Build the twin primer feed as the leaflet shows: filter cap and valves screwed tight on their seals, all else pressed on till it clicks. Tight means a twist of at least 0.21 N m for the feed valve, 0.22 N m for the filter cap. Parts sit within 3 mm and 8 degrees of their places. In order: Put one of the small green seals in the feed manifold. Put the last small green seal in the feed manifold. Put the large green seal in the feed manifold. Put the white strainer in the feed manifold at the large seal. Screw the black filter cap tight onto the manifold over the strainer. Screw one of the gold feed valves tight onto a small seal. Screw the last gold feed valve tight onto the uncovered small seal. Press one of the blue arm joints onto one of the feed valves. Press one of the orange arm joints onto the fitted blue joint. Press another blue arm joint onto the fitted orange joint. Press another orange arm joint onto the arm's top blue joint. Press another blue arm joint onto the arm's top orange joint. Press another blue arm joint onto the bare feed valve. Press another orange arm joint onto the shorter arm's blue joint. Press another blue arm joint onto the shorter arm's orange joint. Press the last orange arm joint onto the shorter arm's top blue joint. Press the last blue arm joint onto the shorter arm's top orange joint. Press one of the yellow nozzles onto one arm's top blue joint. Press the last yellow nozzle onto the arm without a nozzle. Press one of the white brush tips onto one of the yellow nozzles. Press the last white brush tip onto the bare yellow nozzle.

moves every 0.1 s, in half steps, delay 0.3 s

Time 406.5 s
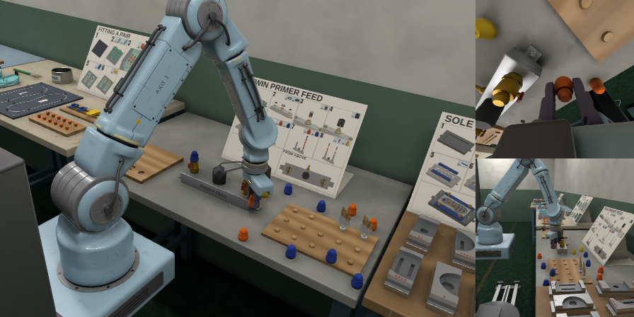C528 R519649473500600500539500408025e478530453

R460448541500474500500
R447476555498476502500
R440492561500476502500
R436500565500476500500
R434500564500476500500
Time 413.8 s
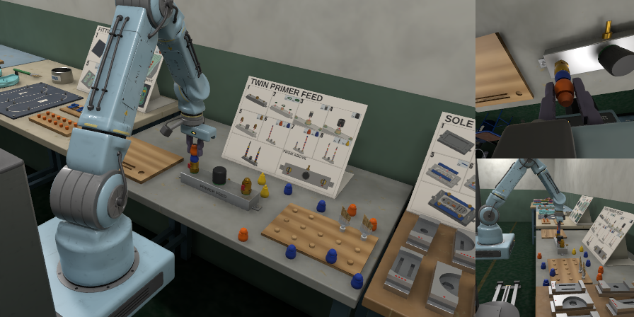C528 R474643518501600500583500444026e453530468

R500508500
R500506500
R500502500
R500500500
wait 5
R500500502500500500515
R500500502500500500506
R500500500
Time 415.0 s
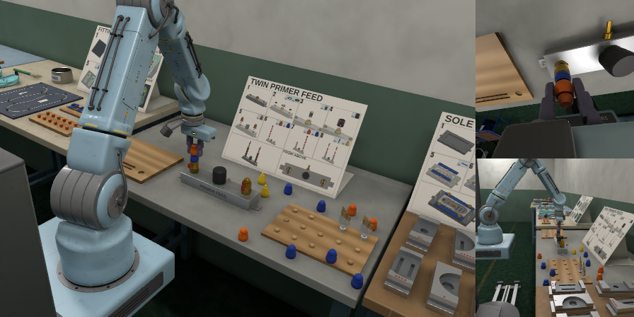C528 R474643518500600500583500444025e454530468

hold
hold
R498500500
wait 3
R500496502
R500492502
R500488500
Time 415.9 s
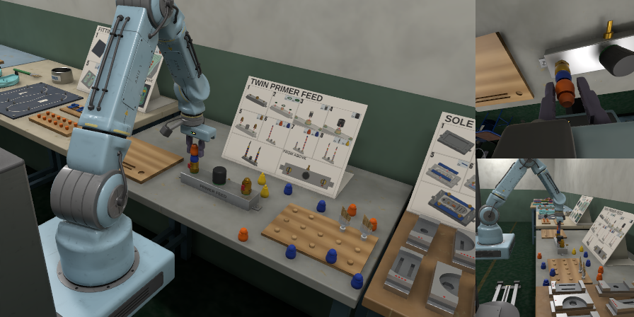C528 R474643518500600500583500444031e454530468

R500486500
R500484500
R500484500500500500503
R500484498
R500486498500500500493
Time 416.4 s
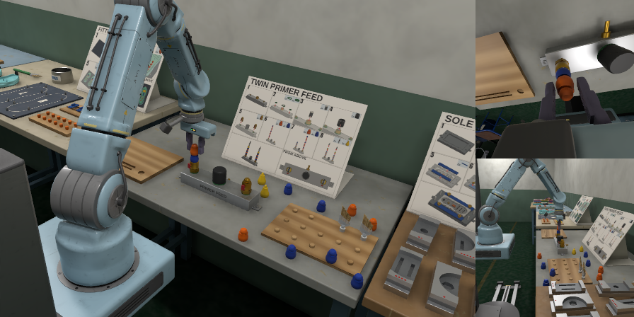C528 R474640518500600501583500444031e453529467

R502490496
R506496497
hold
hold
hold
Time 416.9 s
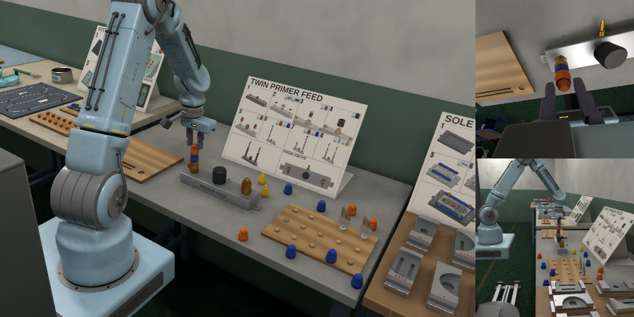C528 R474636517500600501583500444027e452527464

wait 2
R500500500500500500495
hold
R502500498
hold
R500500500500500500486
hold
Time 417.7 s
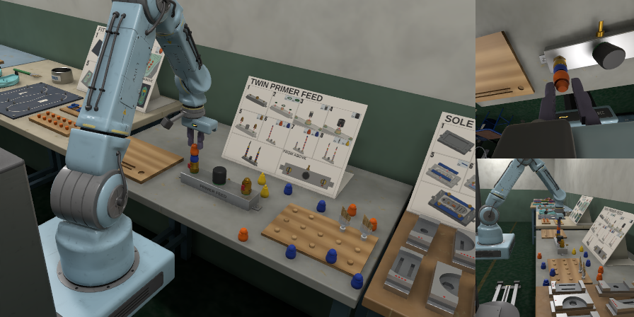C528 R475636517500600501583500444022e453527464

hold
hold
hold
hold
hold
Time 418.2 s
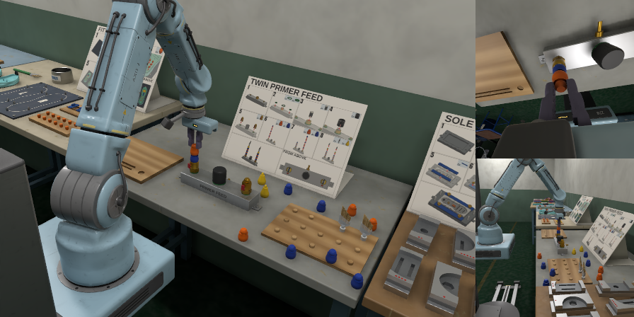C528 R475637517500600501583500444017e453527464

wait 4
R498502502
R498504500
R498506500
hold
R498508500
R498510500
R498512500
hold
R500514500
R500516500
R500516500
R500514500
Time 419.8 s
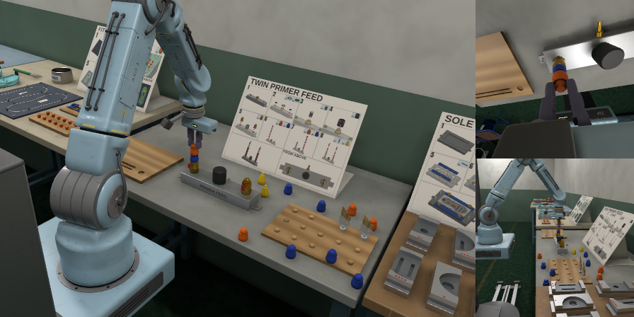C528 R475637517501600501583500444017e453527464

R500514500
hold
R500514500
R498516500
R498518500
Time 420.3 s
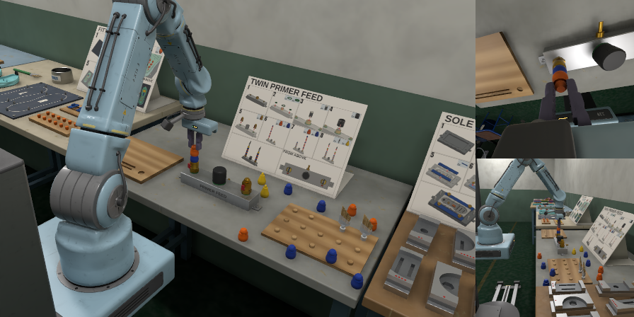C528 R475638517501600501583500444017e453528465

R500518500
R500518500
R498520500
hold
R498522500
R498524500
hold
R500502502
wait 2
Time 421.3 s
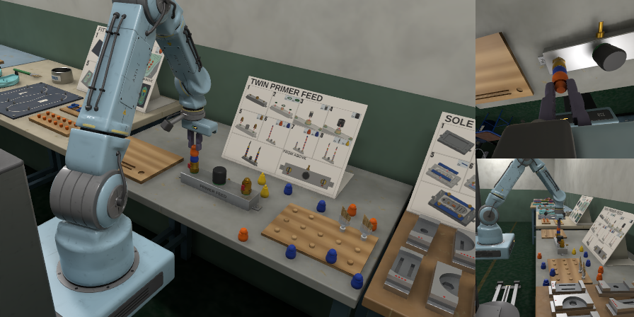C528 R475638517501600501583500444017e453528465

hold
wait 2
R498500500
R498496500
hold
hold
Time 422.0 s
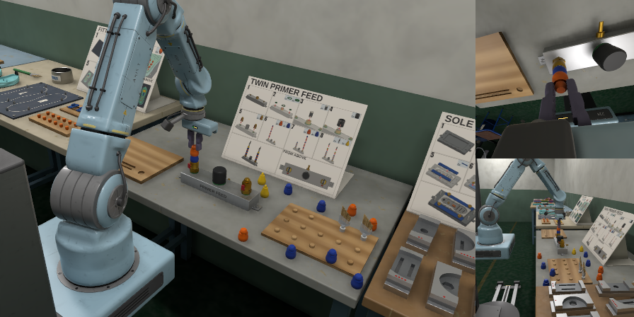C528 R475638517500600500583500444017e453528465

hold
hold
hold
R498494500
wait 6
R498492500
R498490500
hold
hold
hold
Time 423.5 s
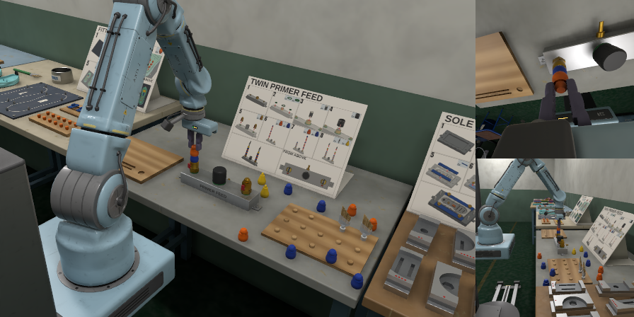C528 R475638517500600501583500444017e453528465

hold
hold
R500500500
hold
hold
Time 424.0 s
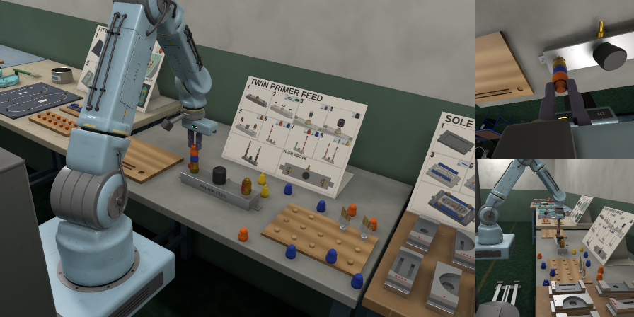C528 R475638517500600501583500444017e453528465

hold
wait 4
R500500500500500500515
hold
hold
hold
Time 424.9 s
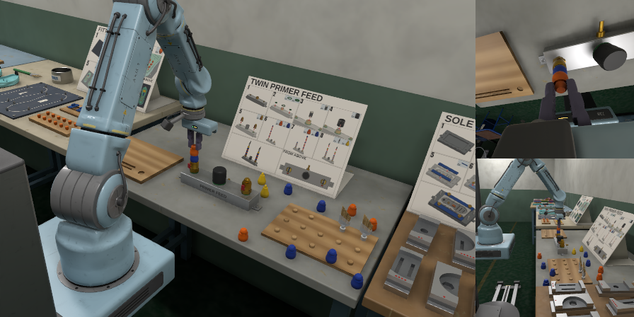C528 R475638517500600501583500444019e453528465

R500500500
R500496500
R498494502
R498494502
hold
hold
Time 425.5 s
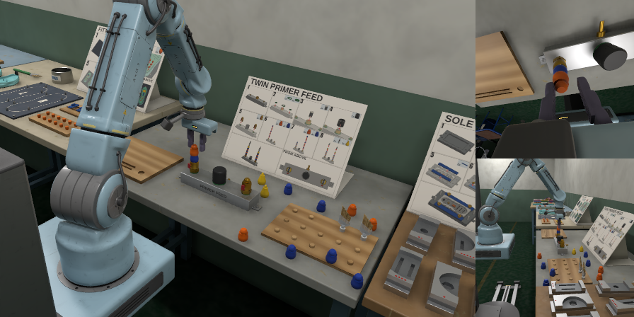C528 R475637517500600501583500444032e453528465

R500498500
R500490500
R500478500
R506466499
R516460497
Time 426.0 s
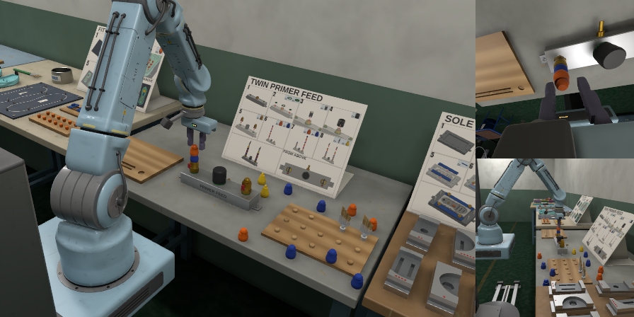C528 R474636518500600501583500444032e453527464

R543472494
R565490488
R579502487
R582504485
R583506487
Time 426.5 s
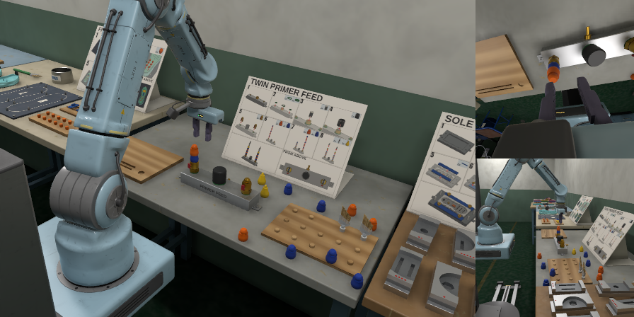C528 R481629517500600501583500444032e453525460

R583506487
R583506487
R587504488
R587504488
R583504487
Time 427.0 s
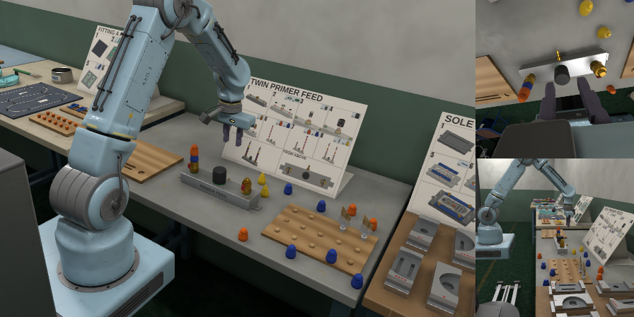C528 R506630513500600501583500444032e467529461

R584506485
R586506486
R585506488
R583508487
R579518487
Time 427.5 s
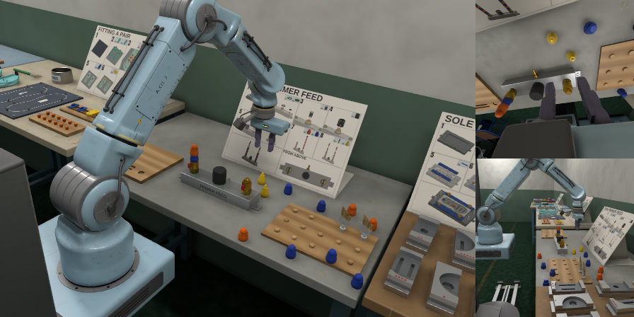C528 R529631509500600500583500445032e480536461

R569534488
R541554494
R512568499
R498566500
R498554500
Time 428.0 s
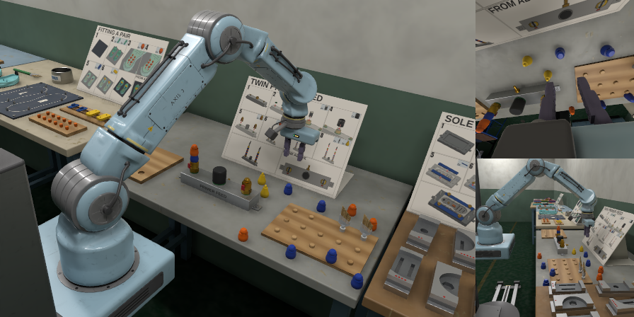C528 R547637507500600500583500444032e491544462

R500540500
R500530500
R498516500
R500504500
hold
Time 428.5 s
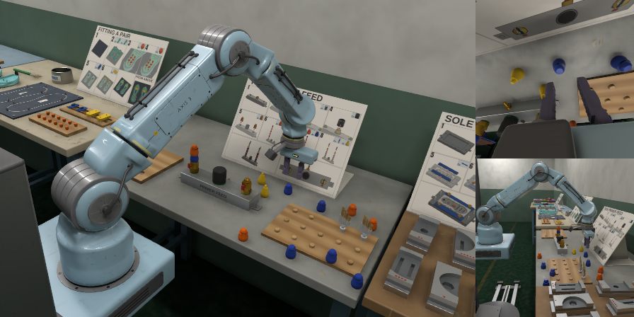C528 R547652507500600501583500445032e496552466

R500500500
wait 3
R500504500
R500508500
R502514502
R502516502
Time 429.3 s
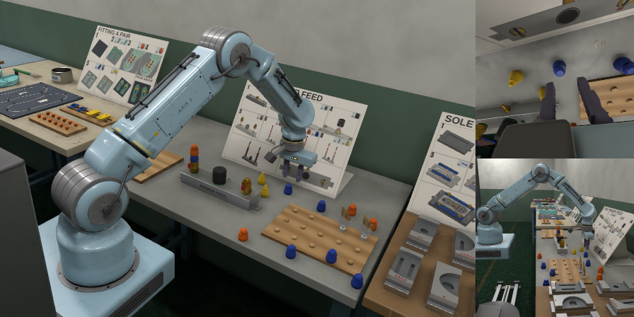C528 R547653507500600501583500444032e496553466

R500520502
R500520500
R500520500
R500518500
R500514500
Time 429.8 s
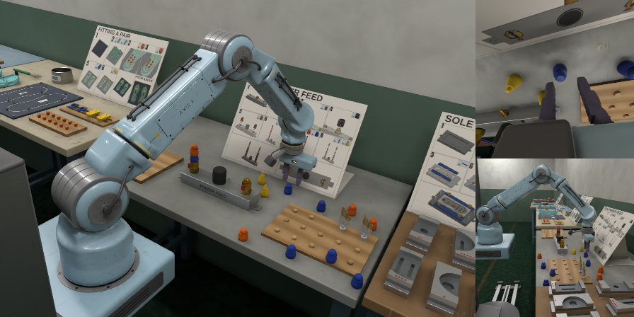C528 R548657507500600501583500444032e498555467

R500510500
R500506500
hold
hold
hold
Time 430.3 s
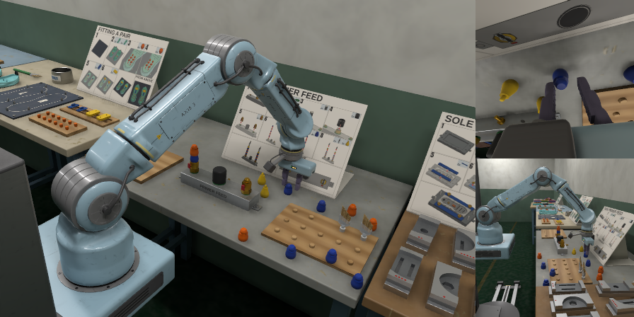C528 R548661507500600501583500444032e499557468

R500500500500500500490
hold
hold
hold
R500500500500500500486
hold
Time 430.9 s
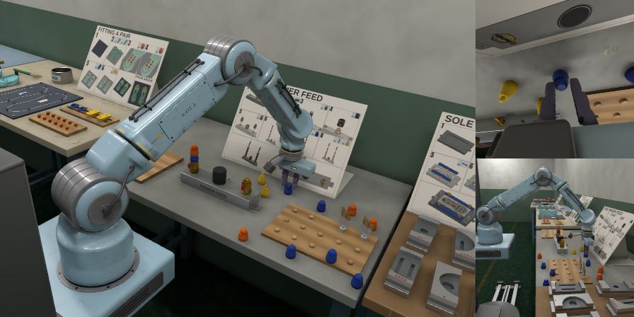C528 R548661507500600501583500444022e499557468

hold
hold
hold
hold
hold
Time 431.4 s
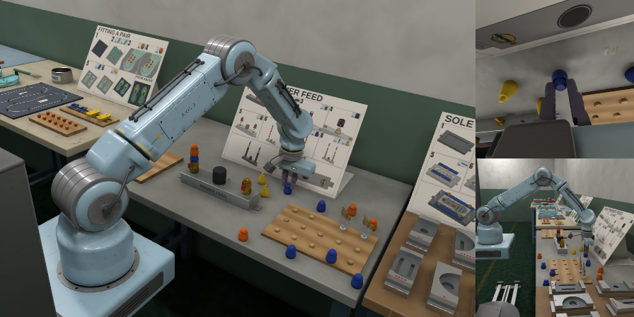C528 R548661507500600501583500444017e499557468

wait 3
R500488500
R500476500
R500462500
R502454500
R502440498
R500430498
R500420500
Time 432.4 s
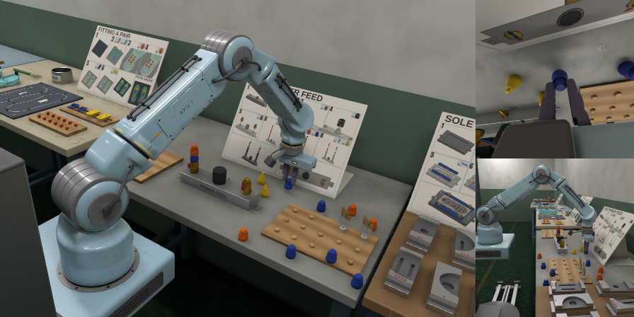C528 R548655507500600501583500444017e497555467

R498418502
R484424503
R466434503
R443454507
R427476510
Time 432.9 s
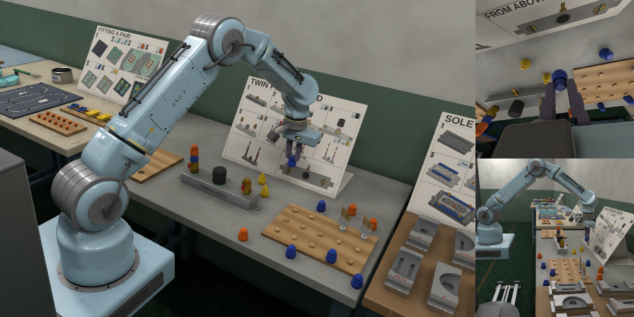C528 R547635507500600501583500444017e492545462

R419488511
R419490511
R419490513
R416490515
R415488512
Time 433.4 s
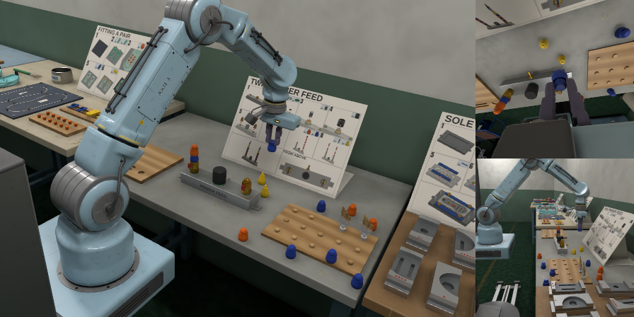C528 R529626509500600501583500444017e480535460

R419488513
R419490513
R417490513
R417488511
R421488511
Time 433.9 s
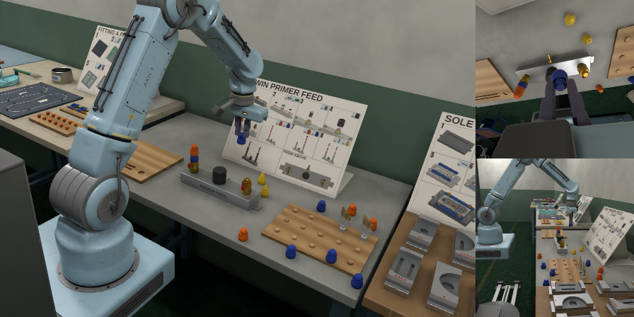C528 R505622513500600501583500444017e464527457

R423490513
R427492512
R435494510
R447498507
R467506505
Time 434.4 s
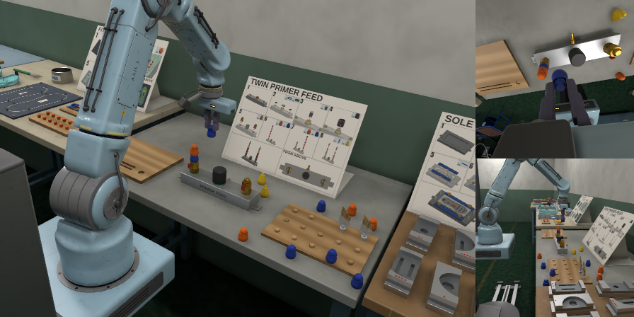C528 R485620515500600501583500444017e455523455

R484512503
R494510501
hold
hold
hold
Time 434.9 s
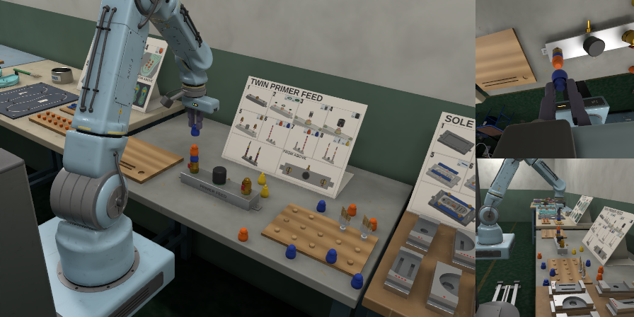C528 R475621517500600501583500444017e451522455

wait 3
R500504500
R500506500
R498510500
R498514500
R498516500
R500514500
R500514500
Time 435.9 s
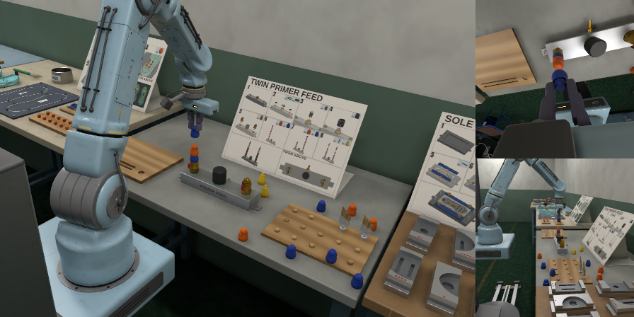C528 R475623517500600501583500444017e451522456

R500514498
R500516498
R500514500
R500508500
R500502500
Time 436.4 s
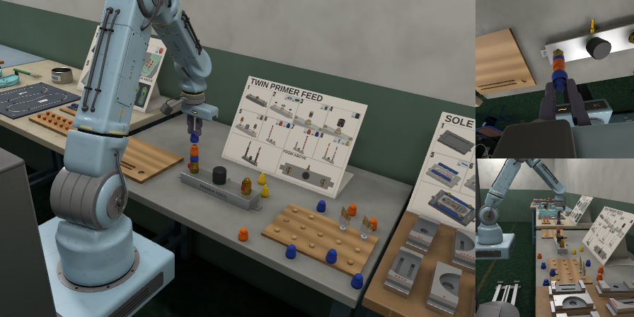C528 R474626517500600501583500444017e451523458

hold
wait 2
R500502500
R500504500
R500506500
R500506500
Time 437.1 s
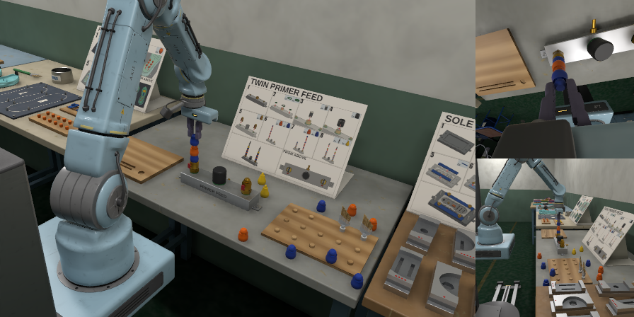C528 R474628517500600501583500444017e452524459

R500504500
R500504500
R500504500
R500506500
R500506500
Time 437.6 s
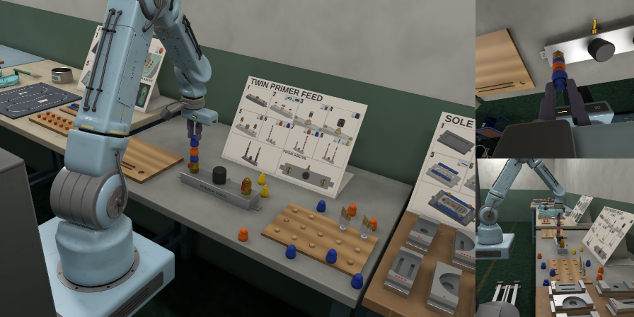C528 R475630517500600501583500444017e452524459

R500506500
R500500500
hold
hold
hold
hold
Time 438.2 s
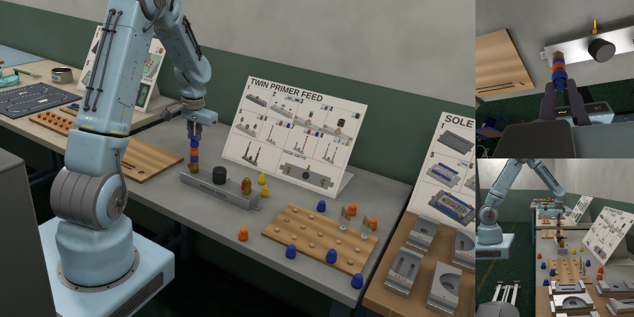C528 R475630517500600501583500444017e452525460

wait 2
R500502500
R500504500
R500506500
R500508500
R500510500
R500510500
R500510500
R500512500
hold
R500514498
R500514498
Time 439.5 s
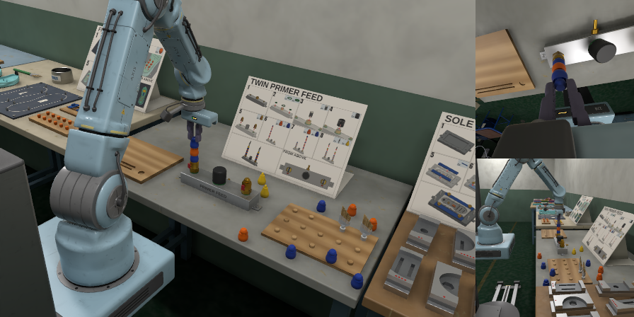C528 R475631517500600501583500444017e452525460

R500516500
R500516500498500502500
R500516500
R500516500
R500516500
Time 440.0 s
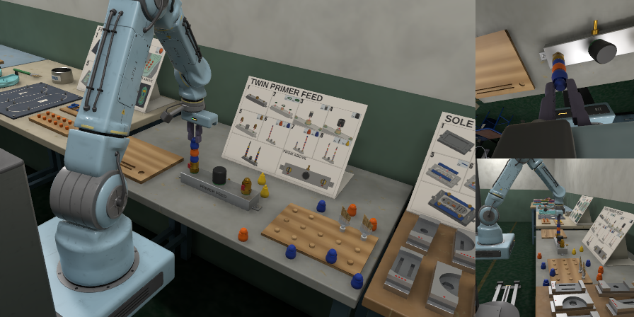C528 R475632517500600500583500444017e452525461

hold
R498516500
R498518500
R498520498
R498522498
R500522498
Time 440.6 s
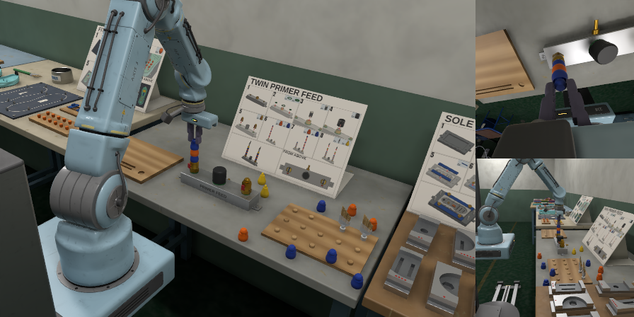C528 R475632517500600500583500444017e453526461

R500524500
hold
R502502502500500500500
R500502500
hold
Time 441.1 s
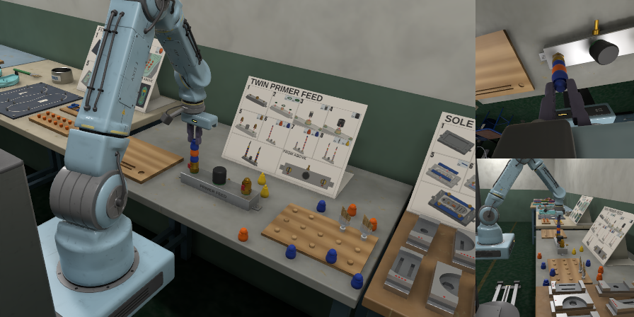C528 R475633517501600500583500444017e453526462

hold
R500502500
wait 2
R498500498500500502500
R498498498
R498496498
R498494500
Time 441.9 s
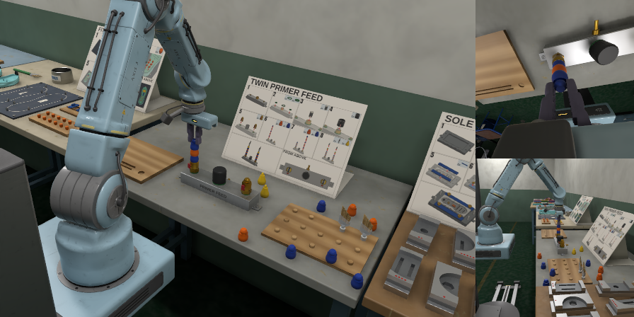C528 R475633517501600500583500444017e452526461

R500492500
hold
hold
hold
hold
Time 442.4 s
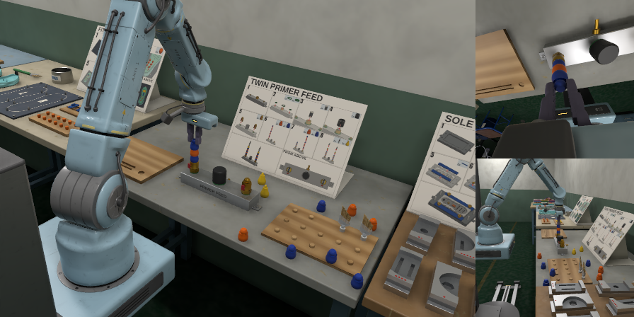C528 R475633517500600500583500444017e453526461

R500500500
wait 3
R500500500500500500515
hold
hold
R500500498
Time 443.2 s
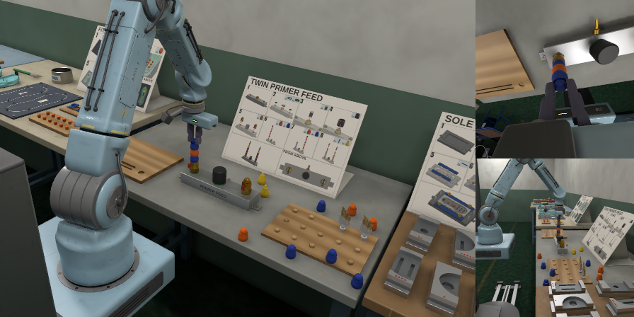C528 R475633517500600500583500444017e453526461

hold
R498498500
R498494502
hold
hold
hold
